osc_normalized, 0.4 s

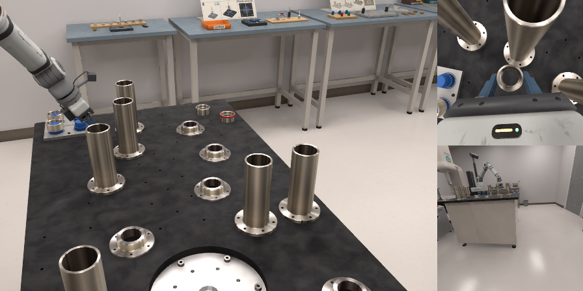R 622 -417 885, 13 -45 -88, -96 -29 0, 55. Base. Camera -577 -438 1420, 84 -26 -46, -30 -95 -1

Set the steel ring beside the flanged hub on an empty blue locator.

[0.000, 0.000, 0.000, 0.000, 0.000, 0.000, 0.17, 0.200, 0.000, 0.000]
